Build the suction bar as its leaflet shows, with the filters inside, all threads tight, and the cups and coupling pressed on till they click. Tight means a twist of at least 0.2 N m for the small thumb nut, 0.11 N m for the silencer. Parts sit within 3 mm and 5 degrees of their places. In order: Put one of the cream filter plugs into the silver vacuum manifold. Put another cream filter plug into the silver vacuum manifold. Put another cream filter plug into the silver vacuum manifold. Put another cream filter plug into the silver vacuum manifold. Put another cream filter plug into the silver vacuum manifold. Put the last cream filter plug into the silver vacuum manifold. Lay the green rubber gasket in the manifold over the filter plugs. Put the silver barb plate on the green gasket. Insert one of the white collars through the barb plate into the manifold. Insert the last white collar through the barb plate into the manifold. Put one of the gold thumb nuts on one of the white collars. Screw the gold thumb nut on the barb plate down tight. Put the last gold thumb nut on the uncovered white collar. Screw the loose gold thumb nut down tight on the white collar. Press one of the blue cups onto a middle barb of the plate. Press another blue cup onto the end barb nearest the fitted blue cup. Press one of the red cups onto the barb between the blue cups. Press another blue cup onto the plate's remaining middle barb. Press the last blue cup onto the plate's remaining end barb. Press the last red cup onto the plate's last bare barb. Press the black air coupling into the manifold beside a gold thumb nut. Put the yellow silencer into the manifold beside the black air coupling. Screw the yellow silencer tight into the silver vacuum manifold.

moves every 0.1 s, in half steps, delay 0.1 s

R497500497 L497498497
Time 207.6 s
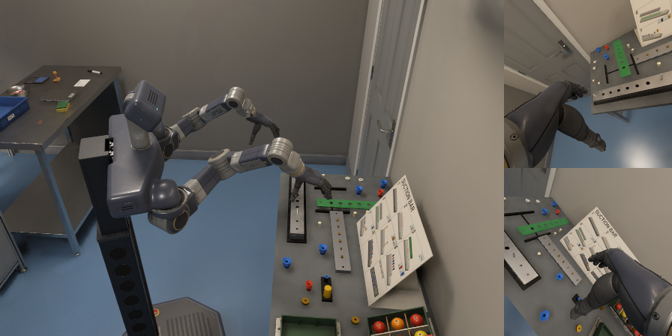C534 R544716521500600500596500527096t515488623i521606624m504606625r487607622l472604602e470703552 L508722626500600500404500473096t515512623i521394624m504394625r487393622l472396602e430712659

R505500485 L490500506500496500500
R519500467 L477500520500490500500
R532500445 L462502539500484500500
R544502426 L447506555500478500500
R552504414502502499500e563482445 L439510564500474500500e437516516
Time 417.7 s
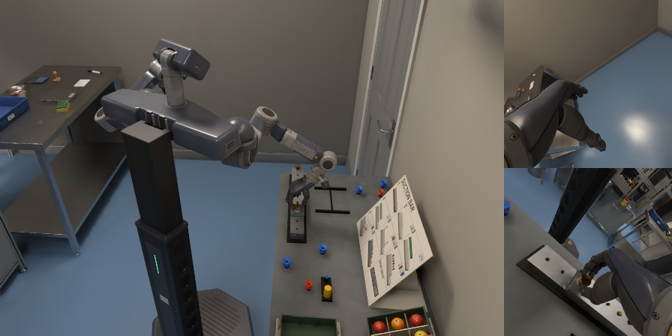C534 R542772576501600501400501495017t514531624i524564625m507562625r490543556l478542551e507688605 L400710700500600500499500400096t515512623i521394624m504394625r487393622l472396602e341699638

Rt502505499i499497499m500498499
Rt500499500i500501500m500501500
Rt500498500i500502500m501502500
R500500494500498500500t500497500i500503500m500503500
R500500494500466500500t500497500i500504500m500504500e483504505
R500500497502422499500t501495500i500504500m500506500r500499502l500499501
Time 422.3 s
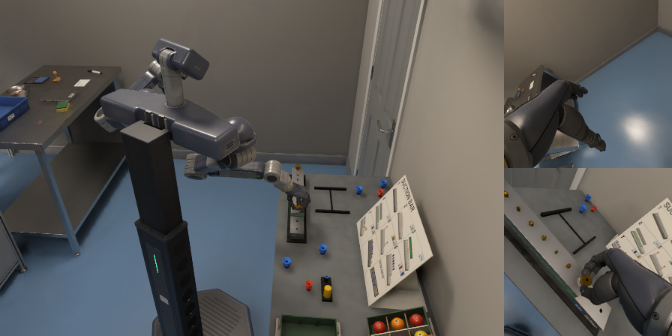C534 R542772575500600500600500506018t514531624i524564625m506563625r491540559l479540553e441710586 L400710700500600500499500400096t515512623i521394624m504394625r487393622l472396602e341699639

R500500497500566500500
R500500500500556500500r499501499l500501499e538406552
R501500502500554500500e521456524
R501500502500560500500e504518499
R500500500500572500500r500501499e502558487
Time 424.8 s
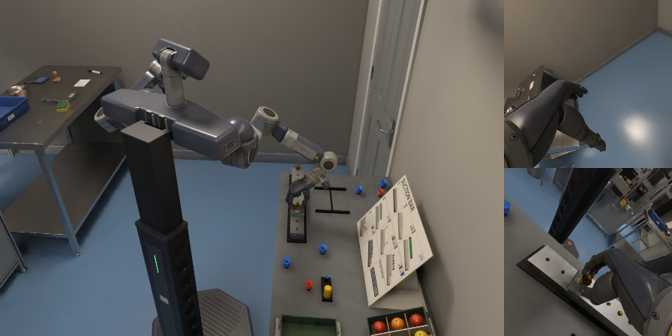C534 R543772576500600500400500494020t515530624i524566625m506565625r490542556l478541551e507688604 L400710700500600500499500400096t515512623i521394624m504394625r487393622l472396602e341699638

R500500497500418500500t500496500i500504500m500504500
R499500498500400500500t500495500m500505500r500500503l500499501e420520515
R497500500502396499500t500495501r500499504l500498505
R497498497502394499500r500497504e400518505
R497498497499394498500i499500500r500499506l500499503
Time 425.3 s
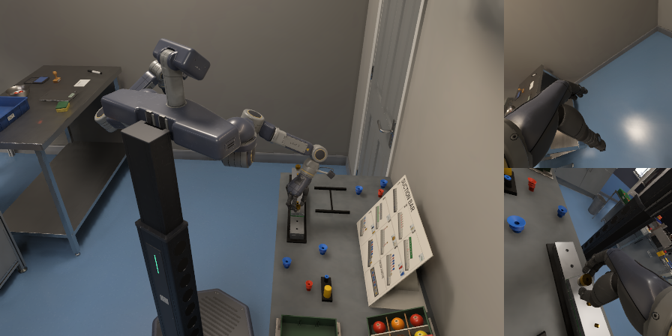C534 R543773576500600501436501423032t514524624i524570625m506571625r490541560l478540554e485693607 L400710700500600500499500400096t515512623i521394624m504394625r487393622l472396602e341699638

R500500497499396498500t501499500l500500502e392516489
R500500497500396500500
R499500498500396500500r500500502l501500502e396510472
R499500496500396500500
R499500496500398500500l500500502e414496466
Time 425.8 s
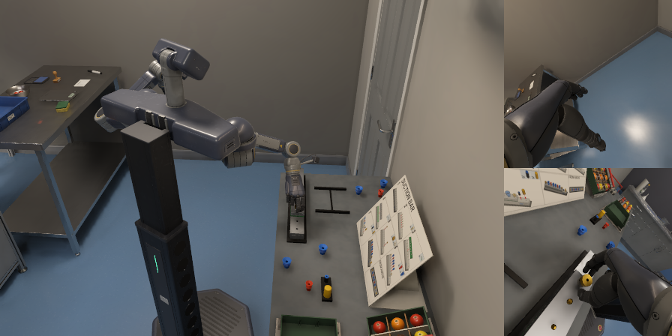C534 R542772576499600501531501405033t515523624i523570625m506571625r490540565l479539558e457696601 L400710700500600500499500400096t515512623i521394624m504394625r487393622l472396602e341699638

R499502496502402499500l500500502
R499502498502416499500l500500501
R500500497502430499500e472494487
R500500494500438500500
R499500493499438498500e470554463
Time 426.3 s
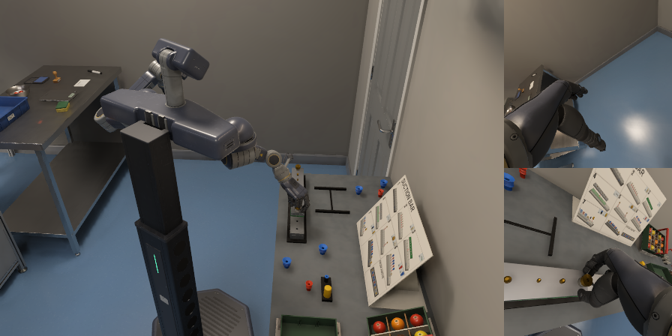C534 R542773576499600501590501457033t515523624i523570625m506571625r490540566l478539560e445695596 L400710700500600500499500400096t515512623i521394624m504394625r487393622l472396602e341699639

R500500494500436500500
R500500497500432500500
R502500499503424500500
R502500499503412500500
R502500499501402502500
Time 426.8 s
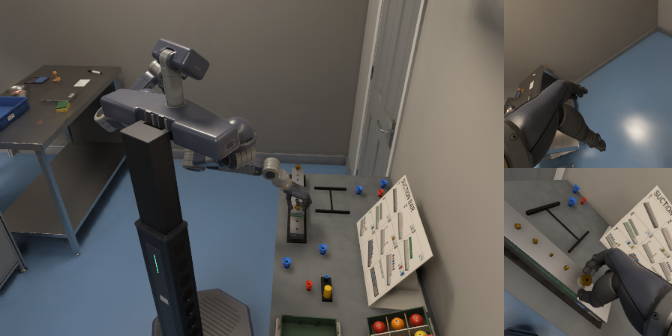C534 R542772575500600500598500522033t515523624i523570625m506571625r490540566l478539560e442727572 L400710700501600500499500400096t515512623i521394624m504394625r487393622l472396602e341699638

R502500499501398502500
R500500497501412502500
R499500496501452502500
R497502497503486503500
hold
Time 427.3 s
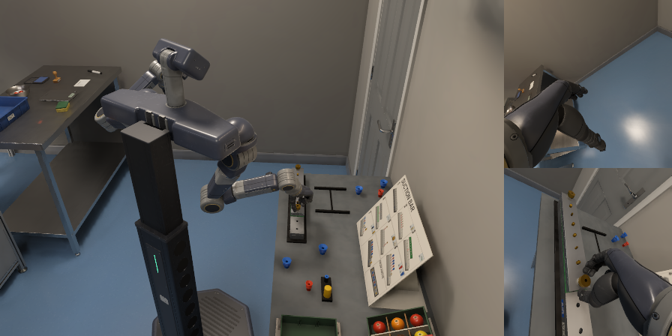C534 R543772575501600500560500580033t515523624i523570625m506571625r490540566l478539560e457745555 L400710700500600500499500400096t515512623i521394624m504394625r487393622l472396602e341699638

hold
hold
hold
hold
R500502497
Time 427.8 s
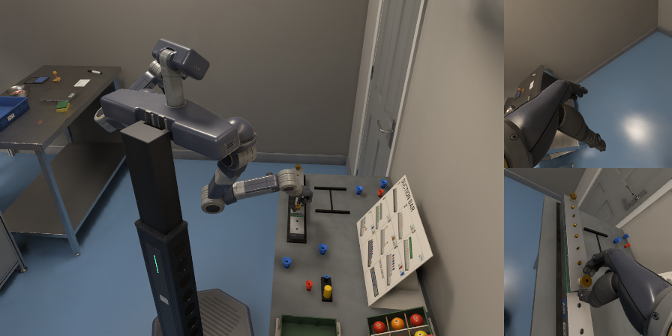C534 R542772576500600501561500580033t515523624i523570625m506571625r490540566l478539560e457745555 L400710700500600500499500400096t515512623i521394624m504394625r487393622l472396602e341699638

hold
hold
hold
Rt500502500i500498500m500498500
Rt500511500i500490500m500489500
Rt500512500i500488500m500488500
